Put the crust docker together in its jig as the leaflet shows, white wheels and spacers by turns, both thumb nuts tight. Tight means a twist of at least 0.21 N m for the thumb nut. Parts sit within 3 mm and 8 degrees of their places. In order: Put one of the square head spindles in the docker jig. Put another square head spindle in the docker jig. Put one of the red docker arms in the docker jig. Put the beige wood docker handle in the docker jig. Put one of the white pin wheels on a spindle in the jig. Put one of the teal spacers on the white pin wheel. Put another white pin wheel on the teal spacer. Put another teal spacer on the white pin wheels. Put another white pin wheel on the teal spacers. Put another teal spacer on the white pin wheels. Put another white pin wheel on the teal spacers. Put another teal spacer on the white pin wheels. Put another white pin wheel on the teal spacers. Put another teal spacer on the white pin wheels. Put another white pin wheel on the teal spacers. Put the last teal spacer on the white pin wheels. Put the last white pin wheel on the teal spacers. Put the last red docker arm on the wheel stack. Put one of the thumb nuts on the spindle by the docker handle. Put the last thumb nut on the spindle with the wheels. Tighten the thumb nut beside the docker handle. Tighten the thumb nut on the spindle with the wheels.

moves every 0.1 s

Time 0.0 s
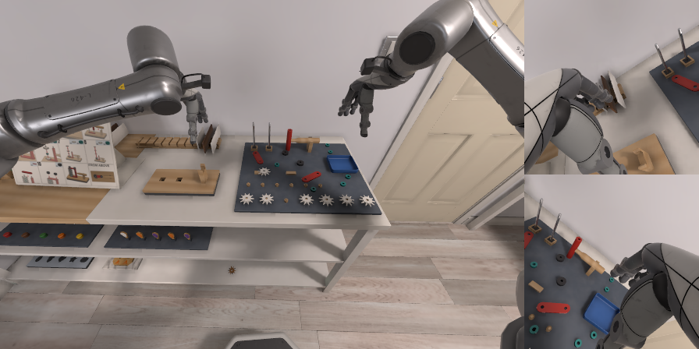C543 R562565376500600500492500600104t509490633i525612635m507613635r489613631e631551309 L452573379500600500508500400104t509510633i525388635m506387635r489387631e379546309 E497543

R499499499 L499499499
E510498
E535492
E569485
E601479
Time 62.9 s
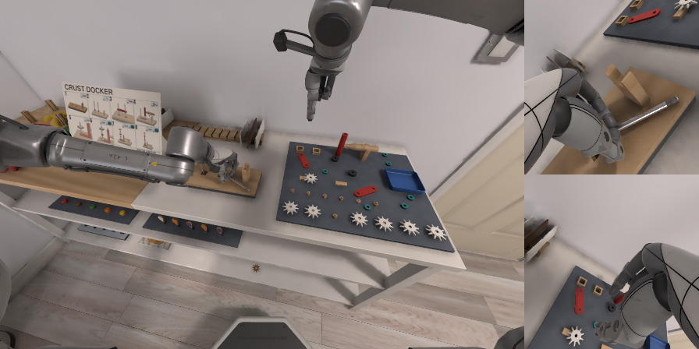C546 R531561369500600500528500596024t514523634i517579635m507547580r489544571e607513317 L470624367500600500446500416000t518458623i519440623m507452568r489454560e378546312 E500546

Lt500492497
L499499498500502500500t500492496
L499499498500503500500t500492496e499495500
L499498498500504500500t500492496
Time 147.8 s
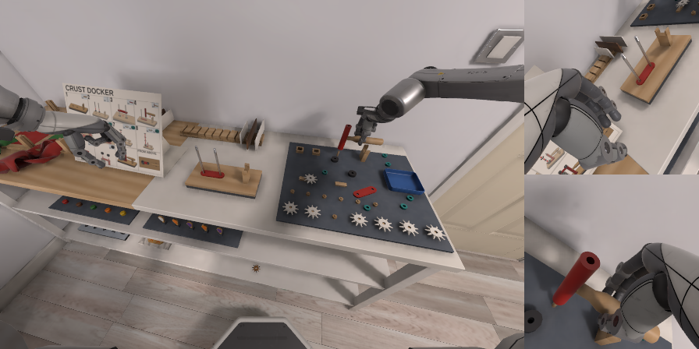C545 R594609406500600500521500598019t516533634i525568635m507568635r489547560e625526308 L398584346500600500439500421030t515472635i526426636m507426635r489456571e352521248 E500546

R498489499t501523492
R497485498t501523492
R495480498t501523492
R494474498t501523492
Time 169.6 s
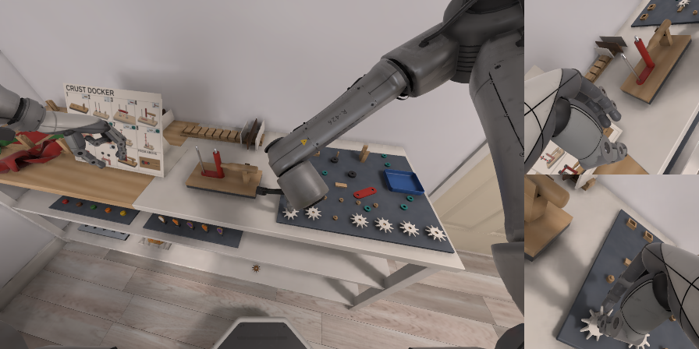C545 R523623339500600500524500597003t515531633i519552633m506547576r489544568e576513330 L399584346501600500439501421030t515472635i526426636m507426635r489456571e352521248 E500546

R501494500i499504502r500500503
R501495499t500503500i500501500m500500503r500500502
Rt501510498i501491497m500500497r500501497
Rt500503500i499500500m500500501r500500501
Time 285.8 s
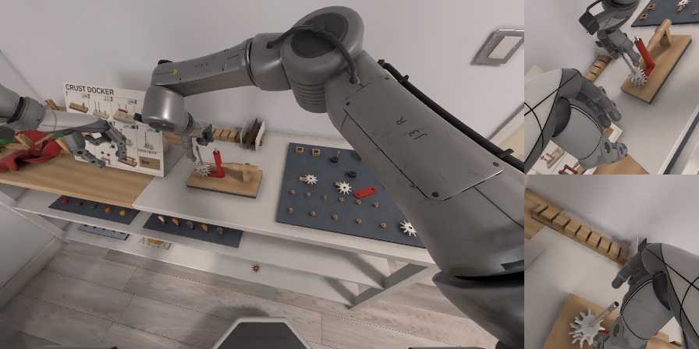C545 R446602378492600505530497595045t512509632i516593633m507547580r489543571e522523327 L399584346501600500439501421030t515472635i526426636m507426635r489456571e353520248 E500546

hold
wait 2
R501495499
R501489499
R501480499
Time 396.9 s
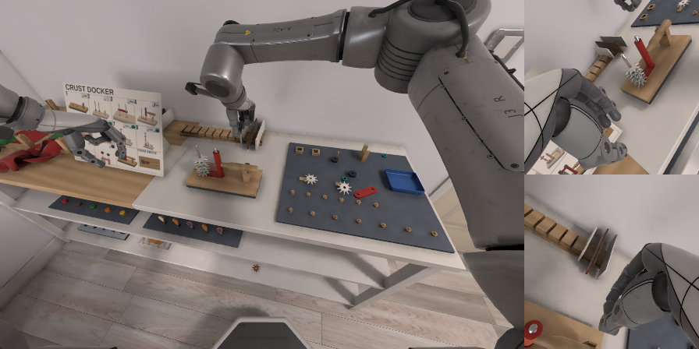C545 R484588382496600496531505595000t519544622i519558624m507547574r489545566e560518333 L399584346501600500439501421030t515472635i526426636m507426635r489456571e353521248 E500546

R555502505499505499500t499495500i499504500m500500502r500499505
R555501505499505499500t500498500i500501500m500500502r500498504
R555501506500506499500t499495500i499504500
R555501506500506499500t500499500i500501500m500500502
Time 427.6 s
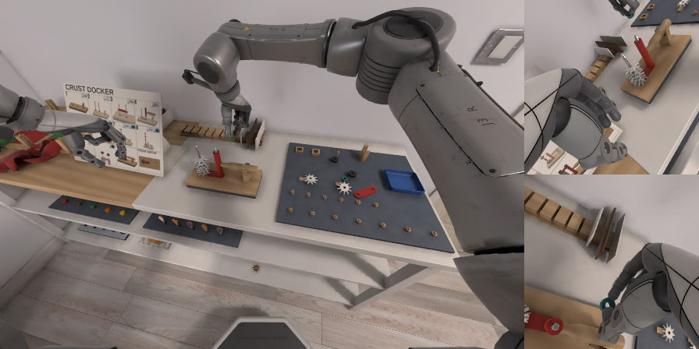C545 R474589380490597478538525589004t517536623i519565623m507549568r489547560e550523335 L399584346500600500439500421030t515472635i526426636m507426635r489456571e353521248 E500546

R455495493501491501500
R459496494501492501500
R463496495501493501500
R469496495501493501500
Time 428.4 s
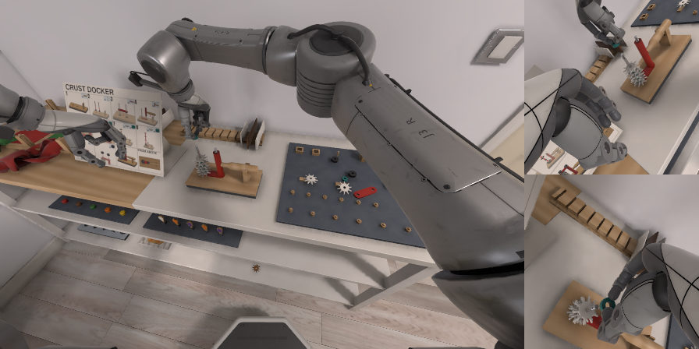C545 R446588376493597477521524595004t517536623i519565623m507549568r489547560e526527330 L399584346501600500439500421030t515472635i526426636m507426635r489456571e353521248 E500546

R498512499
R501509499
R502506499
hold
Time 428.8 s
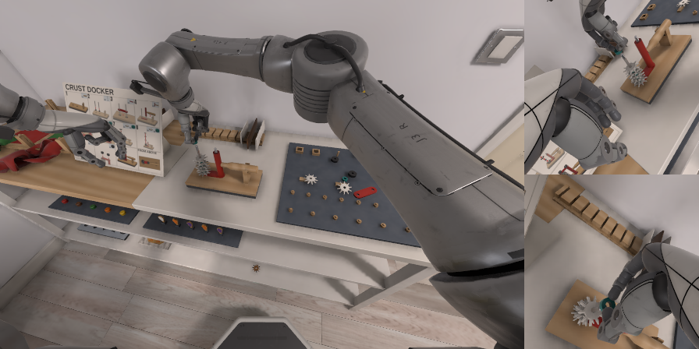C545 R445593376493597477520524595004t517536623i519565623m507549568r489547560e526529330 L399584346501600500439500421030t515472635i526426636m507426635r489456571e353521248 E500546

hold
hold
hold
hold
R502499499
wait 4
R502500498500500499500
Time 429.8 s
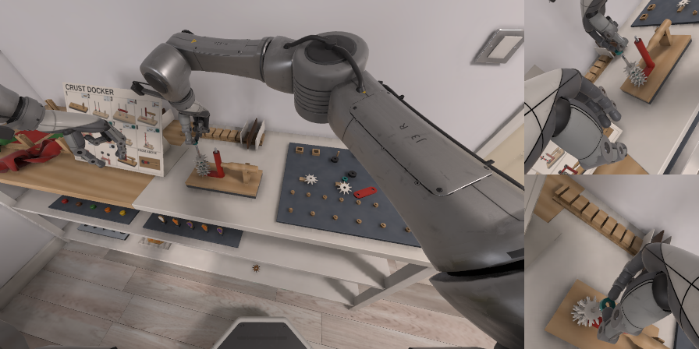C545 R446593376493597477520524595004t517536623i519565623m507549568r489547560e526529330 L399584346501600500439500421030t515472635i526426636m507426635r489456571e353521248 E500546

R502502498
R502503499500500498500
R502502499
R502501499
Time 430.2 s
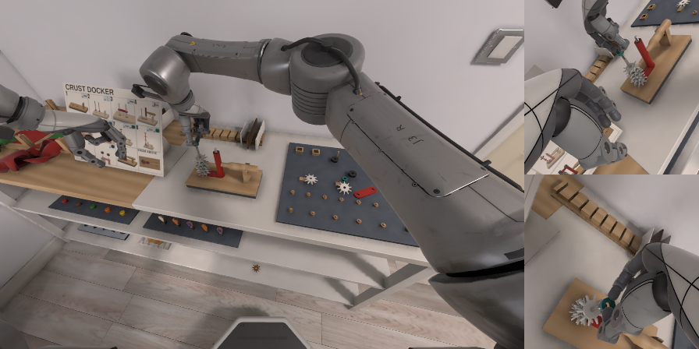C545 R446594376495597477521524595004t517536623i519565623m507549568r489547560e525530330 L399584346501600500439500421030t515472635i526426636m507426635r489456571e353521248 E500546

hold
hold
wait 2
R501500498
R501501498
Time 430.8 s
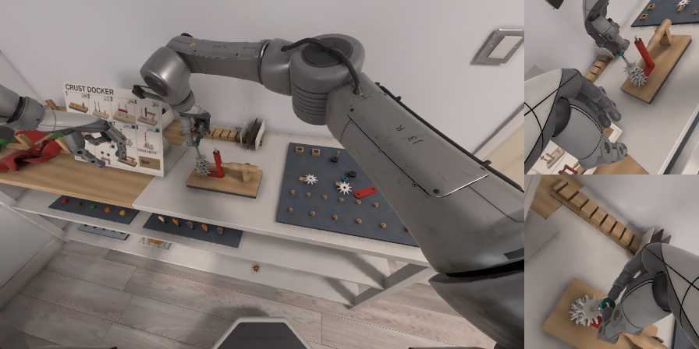C545 R446595376495597477521524595004t517536623i519565623m507549568r489547560e525530330 L399584346501600500439501421030t515472635i526426636m507426635r489456571e353521248 E500546

R501501499
R501501499
R501502499
R501502498
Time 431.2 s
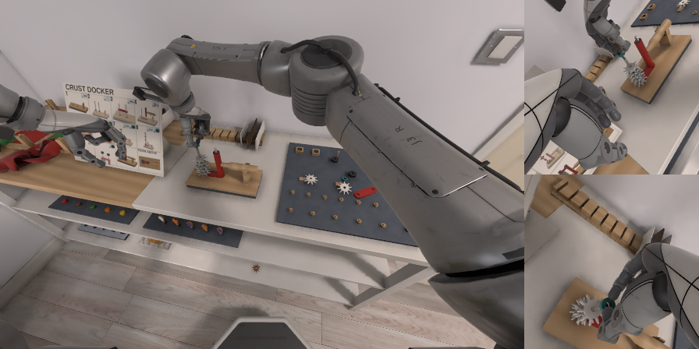C545 R446596376495597477521524595004t517536623i519565623m507549568r489547560e525531330 L399584346501600500439501421030t515472635i526426636m507426635r489456571e353521248 E500546

R501502499
R501502499
R501502499
hold
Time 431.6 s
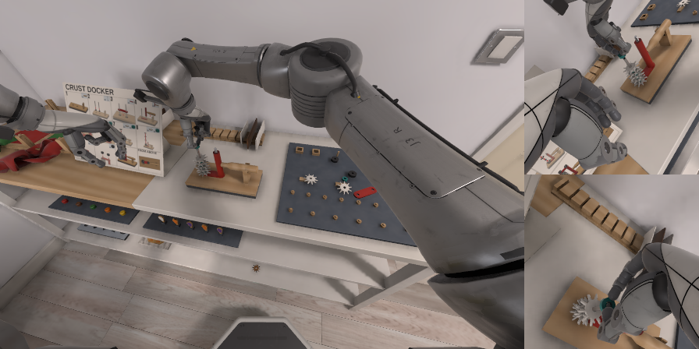C545 R446597376495597477521524595004t517536623i519565623m507549568r489547560e525531330 L399584346501600500439500421030t515472635i526426636m507426635r489456571e353521248 E500546

R502500498
hold
hold
R501500499
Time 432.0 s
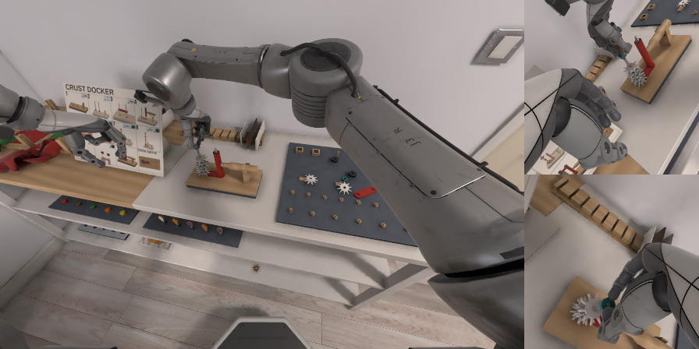C545 R446597376495597477521524595004t517536623i519565623m507549568r489547560e525531330 L399584346501600500439501421030t515472635i526426636m507426635r489456571e353521248 E500546

R501501499
R501501499
R501501499
R501502499
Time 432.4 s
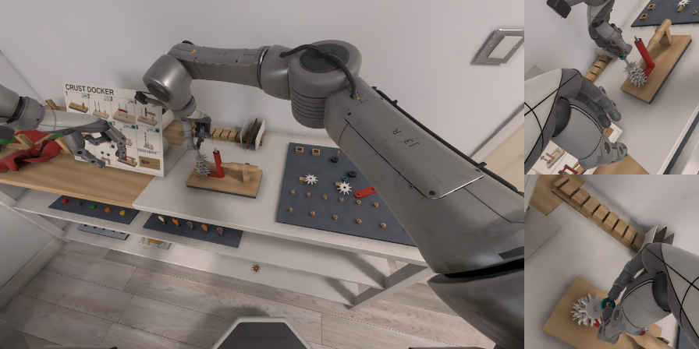C545 R446598376495597477521524595004t517536623i519565623m507549568r489547560e525532330 L399584346501600500439501421030t515472635i526426636m507426635r489456571e353521248 E500546

R501502498
R502501498
R502500499
hold
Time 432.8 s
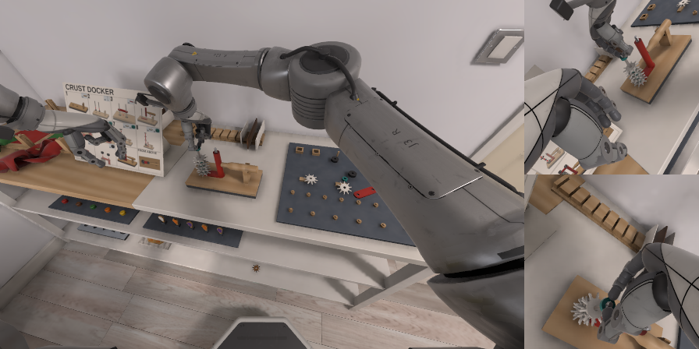C545 R446599376495597477521524595004t517536623i519565623m507549568r489547560e525532330 L399584346501600500439501421030t515472635i526426636m507426635r489456571e353521248 E500546

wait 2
Rt500504499i500498500
Rt500499500i500499500
Ri500501500
hold
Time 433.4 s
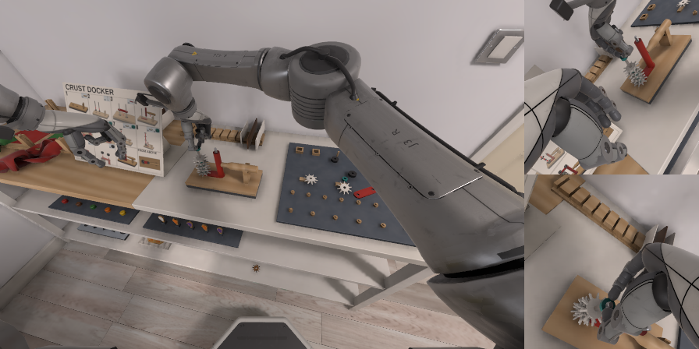C545 R446599376495597477521524595005t517535623i519565624m507549568r489547560e525532330 L399584346501600500439501421030t515472635i526426636m507426635r489456571e353521248 E500546

Rt500499500i500502500
Rt500498500i500502500
Rt499495500i499505500m500499503r500499503
Rt499492500i499508500m500499506r500499505
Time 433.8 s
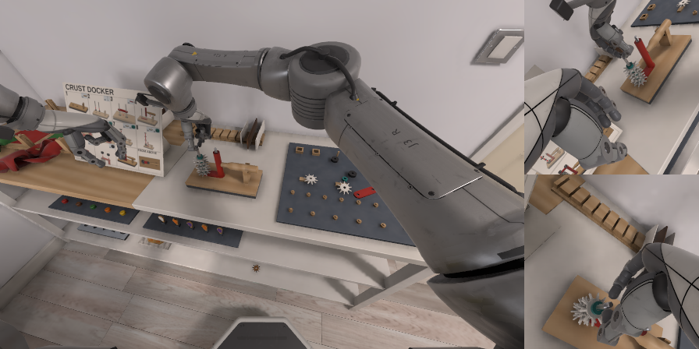C545 R446599376495597477521524595009t517533623i519568624m507549568r489547561e525532330 L399584346501600500439501421030t515472635i526426636m507426635r489456571e353521248 E500546

Rt498490500i498510500m500500506r500499506
Rt498489500i498511500m500500507r500499506
Rm500499506r500498505
Rm500499505r500498504
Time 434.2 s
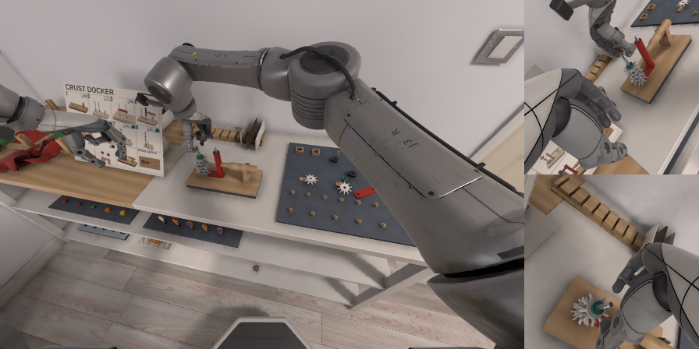C545 R446599376495597477521524595026t515521623i517580624m507548577r489545569e525532330 L399584346501600500439501421030t515472635i526426636m507426635r489456571e353521248 E500546

hold
hold
Rr500500501
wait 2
R501495498
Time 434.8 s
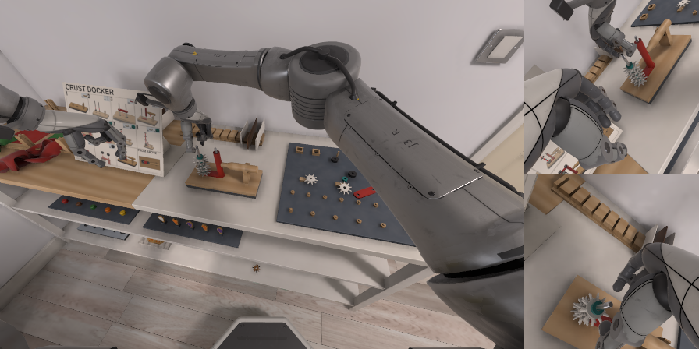C545 R446599376495597477521524595028t515520623i516581624m507547580r489544571e525532330 L399584346501600500439500421030t515472635i526426636m507426635r489456571e353521248 E500546

R501489498
R501481499
R502475499
R508471497500501500500
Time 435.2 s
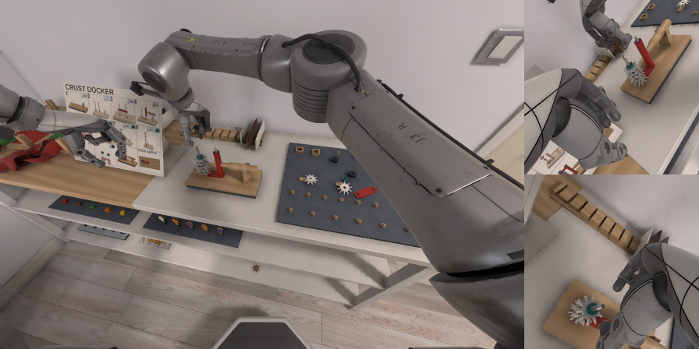C545 R446591376495597477521524595028t515520623i516581624m507547580r489544571e525529330 L399584346501600500439501421030t515472635i526426636m507426635r489456571e353521248 E500546

R517471495500503500500
R527482493502509500500
R536495491504514499500
R542503490504517499500
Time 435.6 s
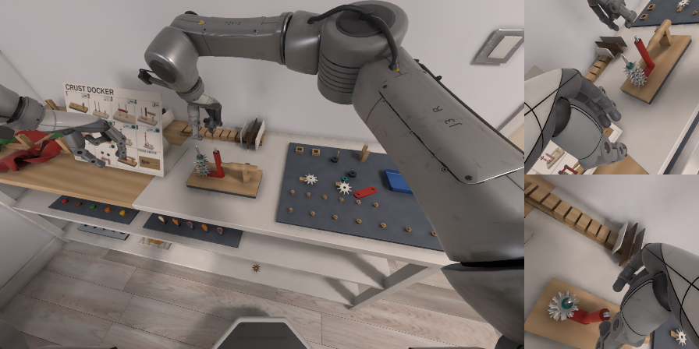C545 R458585374492598482535520592028t515520623i516581624m507547580r489544571e535521331 L399584346501600500439501421030t515472635i526426636m507426635r489456571e353521248 E500546

R546505489504517499500
R549506489504517499500
R549506489504518499500
R550505489504518499500
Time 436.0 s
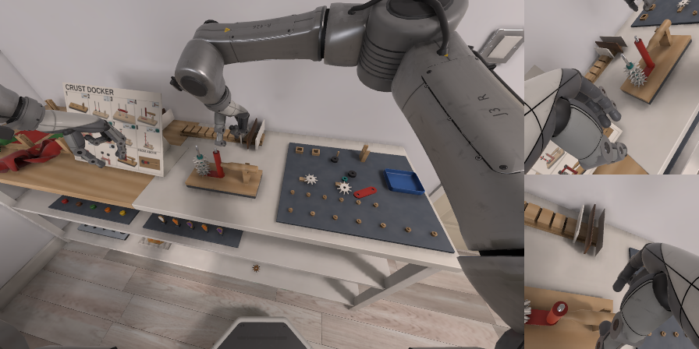C545 R477588370489599491557514581028t515520623i516581624m507547580r489544571e550517333 L399584346501600500439501421030t515472635i526426636m507426635r489456571e352521248 E500546

R549505488504517499500
R548505488503518499500
R548506488503518499500
R548505488504518499500
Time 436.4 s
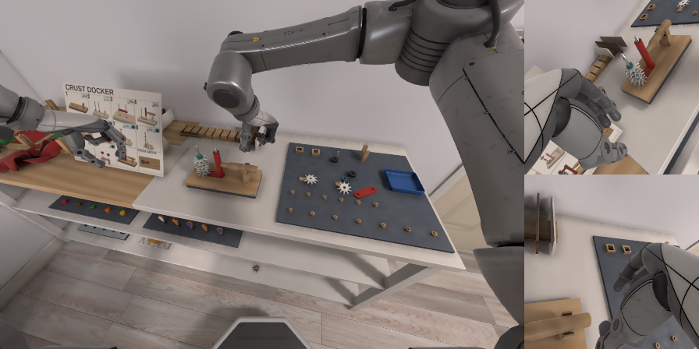C545 R497590366487599501575509565028t515520623i516581624m507547580r489544571e564515332 L399584346501600500439501421030t515472635i526426636m507426635r489456571e352521248 E500546

R547505488504517498500
R547506488504517498500
R548507488504518499500
R549507488503518499500
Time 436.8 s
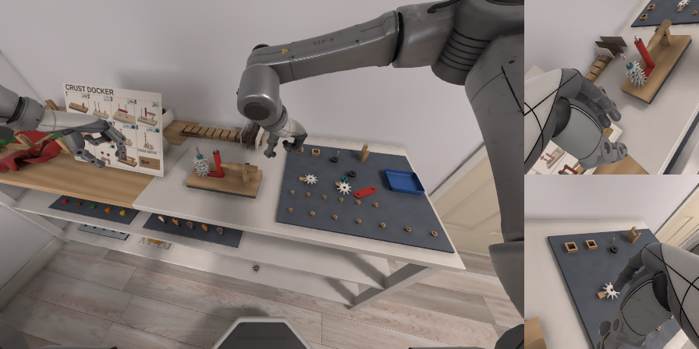C545 R517593362489599510589505545028t515520623i516581624m507547580r489544571e577514330 L399584346501600500439501421030t515472635i526426636m507426635r489456571e352521248 E500546

R548506488503518499500
R547506488504518499500
R547506488504518499500
R547506488504518499500
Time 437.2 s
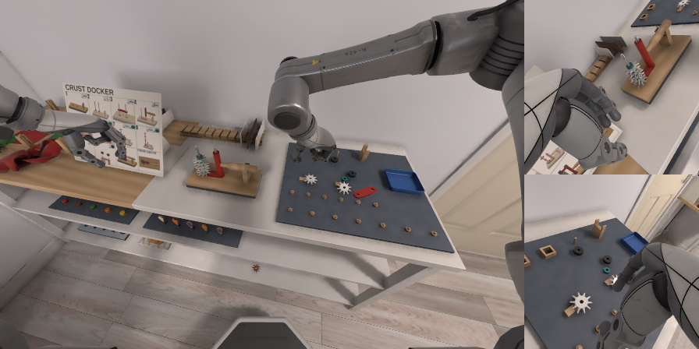C545 R536595359493598519598503521028t515520623i516581624m507547580r489544571e590514327 L399584346501600500439501421030t515472635i526426636m507426635r489456571e352521248 E500546

R547507489504518499500e526501490
R546507489504518499500e520493488
R543506490504518499500
R535506492504518499500e514499492
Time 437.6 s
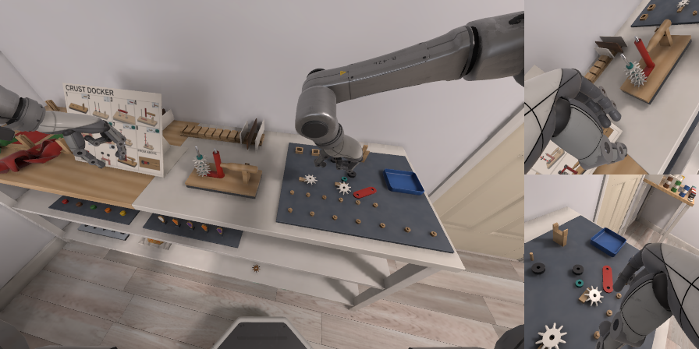C545 R555598355500597526600502496028t515520623i516581624m507547580r489544571e600513322 L399584346501600500439501421030t515472635i526426636m507426635r489456571e352521248 E500546

R529508494504517499500
R527513497503514499500
R528521498502510499500
R527531502
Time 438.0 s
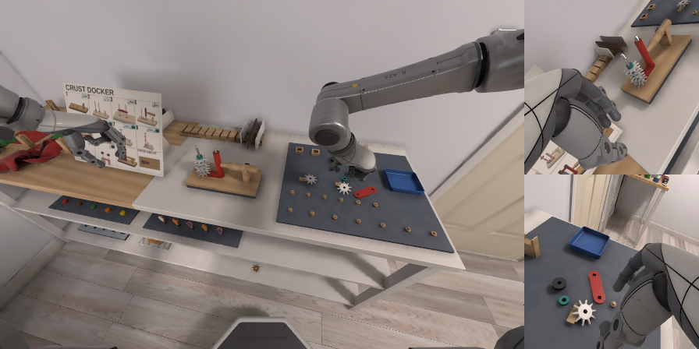C545 R566605355505595529598501478028t515520623i516581624m507547580r489544571e606516320 L399584346501600500439501421030t515472635i526426636m507426635r489456571e352521248 E500546

R525537505501502500500
R517538508
R509534508
R504528508
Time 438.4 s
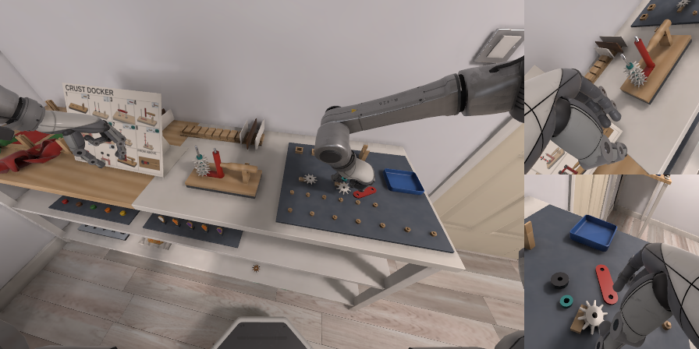C545 R572620358506595530597501477028t515520623i516581624m507547580r489544571e608526322 L398584346501600500439500421030t515472635i526426636m507426635r489456571e352521248 E500546

R502522506
R501515504
R501510502
hold
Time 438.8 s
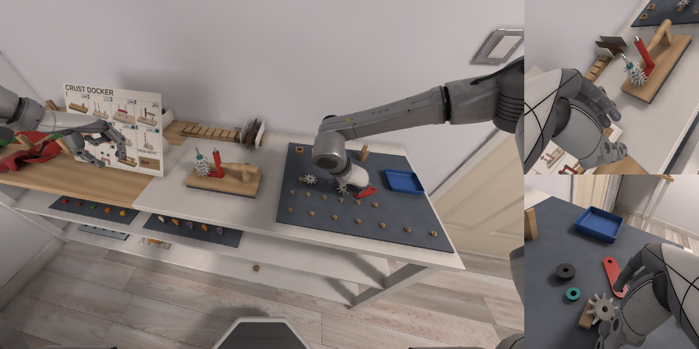C545 R572627360506595530597501477028t515520623i516581624m507547580r489544571e607531324 L398584346501600500439501421030t515472635i526426636m507426635r489456571e352521248 E500546

hold
R501499499
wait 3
R500500499
hold
hold
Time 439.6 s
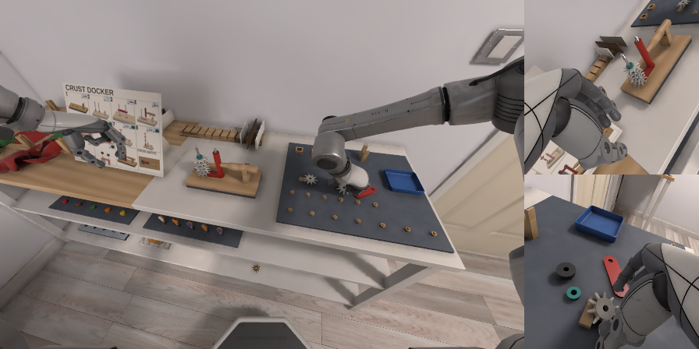C545 R572627360506595530597501477028t515520623i516581624m507547580r489544571e607531324 L398584346501600500439500421030t515472635i526426636m507426635r489456571e352521248 E500546

hold
R501500500
R501501500
R501503500
R501504500
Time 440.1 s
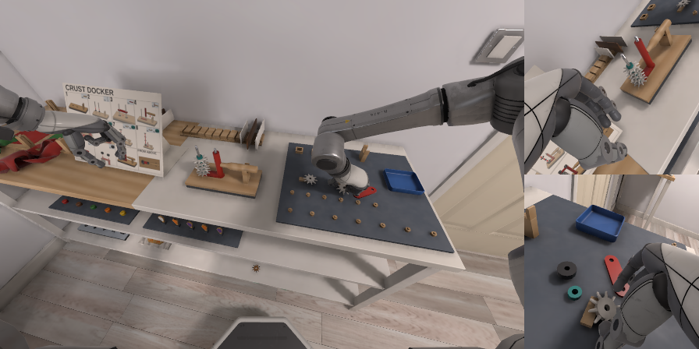C545 R572628361506595530597501477028t515520623i516581624m507547580r489544571e606531324 L398584346501600500439501421030t515472635i526426636m507426635r489456571e352521248 E500546

R501505500
R501505501
R501505501
R501504500
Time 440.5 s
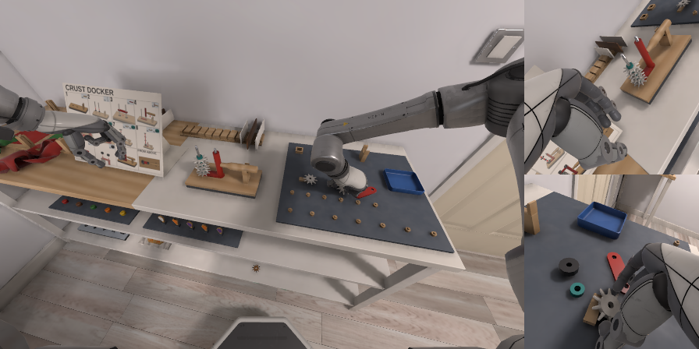C545 R572630361506595530597501477028t515520623i516581624m507547580r489544571e606533325 L398584346501600500439500421030t515472635i526426636m507426635r489456571e352521248 E500546

R501502500
R501501500
hold
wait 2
Rt500502500i500496500
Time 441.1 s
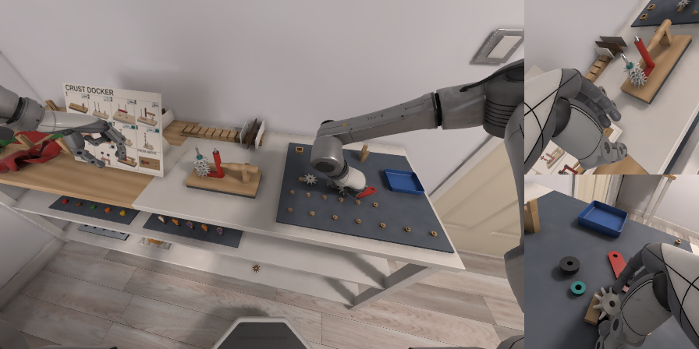C545 R572631362506595530597501477028t515520623i516581624m507547580r489544571e606534325 L398584346501600500439501421030t515472635i526426636m507426635r489456571e352521248 E500546

Rt501503500i501495500
Ri501495500
Rt501503500i501495500
Rt501504500i501495500
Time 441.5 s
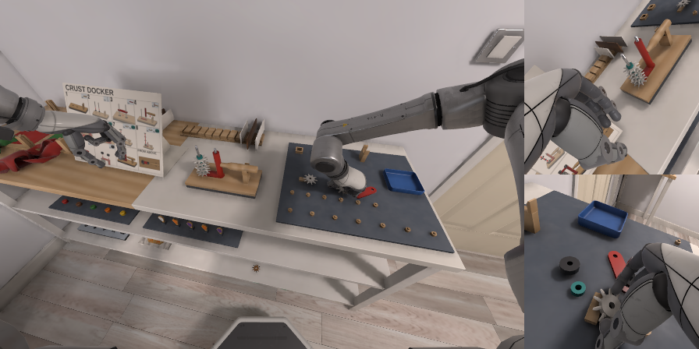C545 R572631362506595530597501477023t515523623i517576624m507547580r489544571e606534325 L398584346501600500439501421030t515472635i526426636m507426635r489456571e352521248 E500546

Rt501505500i501495500
Rt501505500i500494500
Rt501506500
Ri500494499
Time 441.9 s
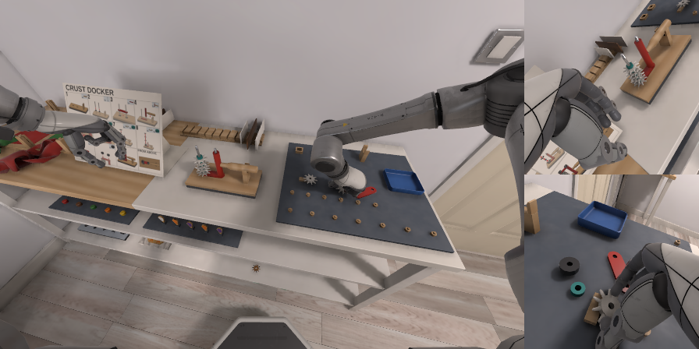C545 R572630362506595530597501477018t516526623i517573625m507547580r489544571e606533325 L398584346501600500439501421030t515472635i526426636m507426635r489456571e352521248 E500546

Rt501506499i501493499
Rt501506499i501493499
Rt501507499i501493499
Ri501493499
Ri501492499
R501501500
R501500500
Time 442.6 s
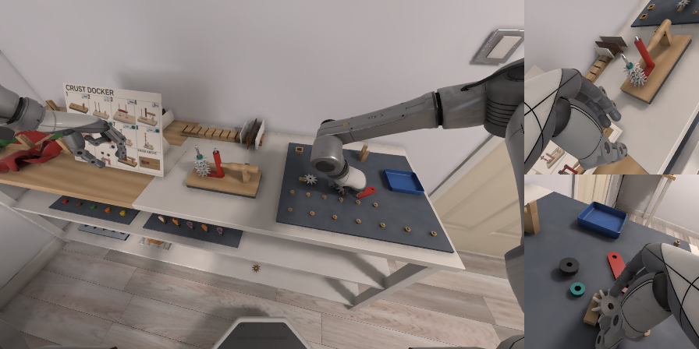C545 R572630362506595530597501477017t516526623i517571626m507547580r489544571e606533325 L399584346501600500439501421030t515472635i526426636m507426635r489456571e352521248 E500546

R501500500i501491498
R501499500
R501499499i501491498
R501498499t501508499i501491498
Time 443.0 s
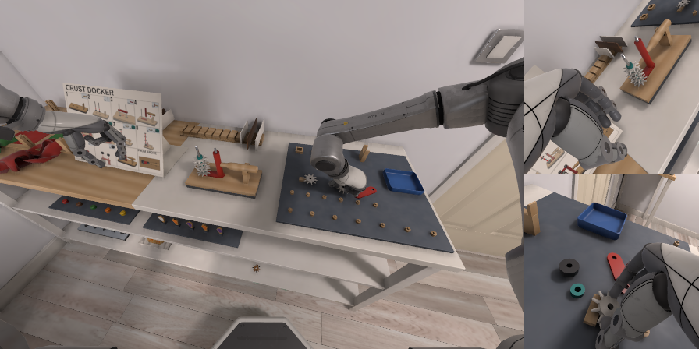C545 R572630362506595530597501477016t516526623i518570626m507547580r489544571e606533325 L398584346501600500439500421030t515472635i526426636m507426635r489456571e352521248 E500546

R501498499
R500497499i502490498
R500496498t502509498
R501495498i502489497e497495501
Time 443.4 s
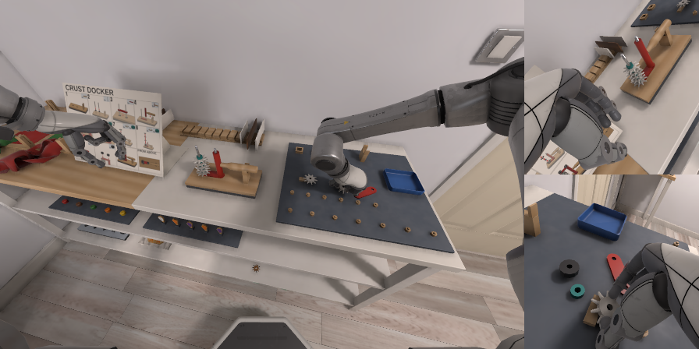C545 R572629361506595530597501477016t515526624i518569627m507547580r489544571e606532325 L398584346501600500439500421030t515472635i526426636m507426635r489456571e352521248 E500546

R501495498i501488496
R501495498
R501495498i502488496
R501495499i502487496
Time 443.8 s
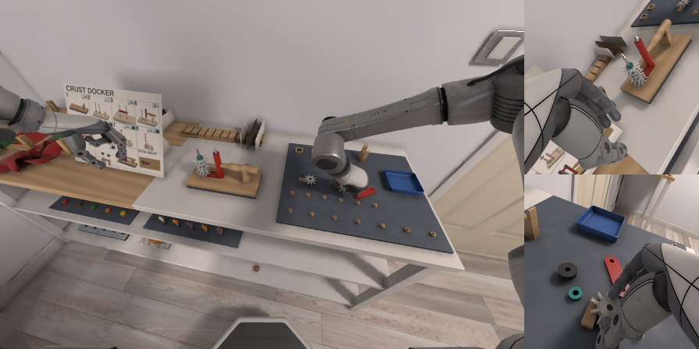C545 R572627361506595530597501477016t515526624i518568628m507547580r489544571e606531324 L398585346501600500439500421030t515472635i526426636m507426635r489456571e352521248 E500546

Rt501505498
Rt501506497i501491495
Rt501510497i502488494m500500499r500500499
Rt502515496i503486492m500500496r500500497
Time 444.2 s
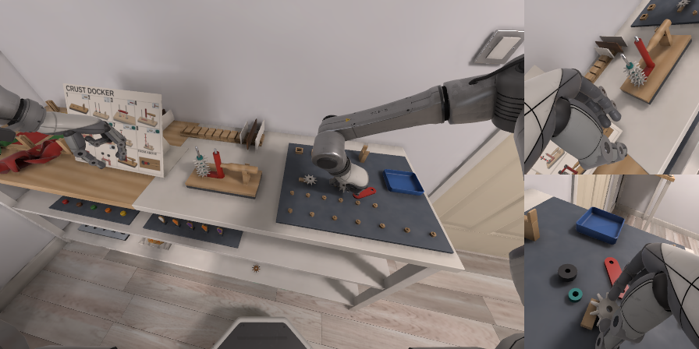C545 R572627361506595530597501477017t515524624i518566627m507547579r489544571e606530324 L398585346501600500439500421030t515472635i526426636m507426635r489456571e352521248 E500546

R500498499t502516496i503485493
R499495499t502516496m500500497r500500497
R498490499t502516496m500500497r500500497
R497485499t502516496m500500497r500500497
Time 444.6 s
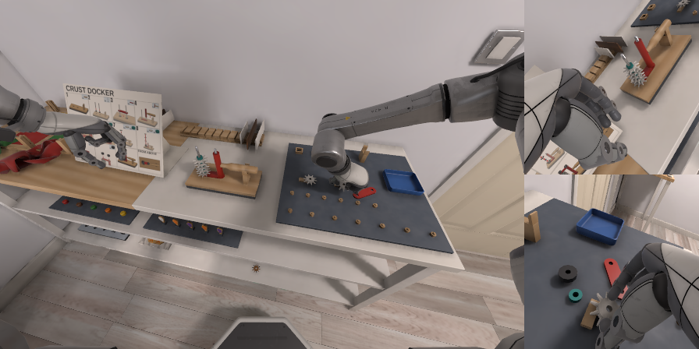C545 R571625361506595530597501477017t515524624i519566626m507547575r489544567e606529324 L398585346501600500439500421030t515472635i526426636m507426635r489456571e352521248 E500546

R495479500
R494472500t502516496m500500497r500501497
R492466500
R488462501t502515496m500500497r500501497
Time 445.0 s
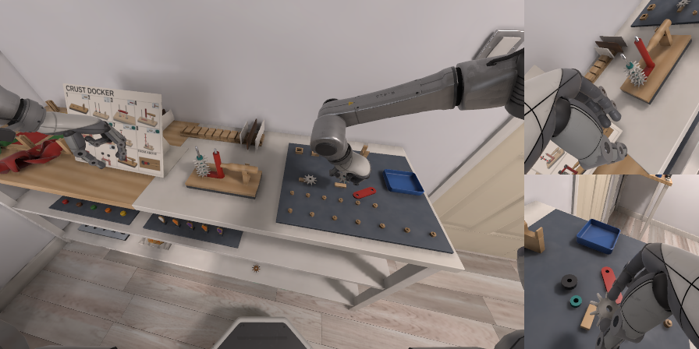C545 R568614361505595530597502477017t515524624i519566626m507547571r489545564e606523322 L398585346501600500439500421030t515472635i526426636m507426635r489456571e352521248 E500546

R482460502
R475459503t502515496m500501497r500501497
R469463504500499499500e475480504
R466469504500497499500e466474504
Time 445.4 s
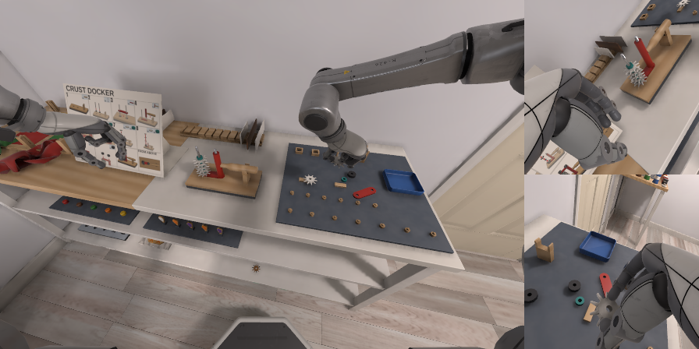C545 R558597363506595530597501478017t515524624i519566626m507548568r489546561e599514323 L398584346500600500439500421030t515472635i526426636m507426635r489456571e352521248 E500546

R469477504499493499500
R475484503499487499500
R480491502499483499500
R481493502499482498500e486491502
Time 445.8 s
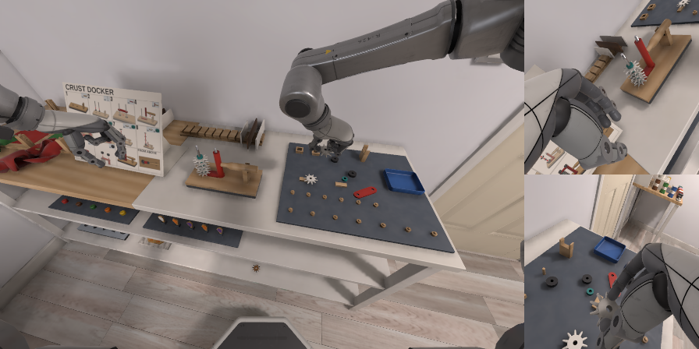C545 R547590364503596529600499494017t515524624i519566626m507548568r489546560e591507323 L399584346501600500439500421030t515472635i526426636m507426635r489456571e352521248 E500546

R476495503499482498500
R471496503499483498500
R468497504499482498500
R466497505499482498500
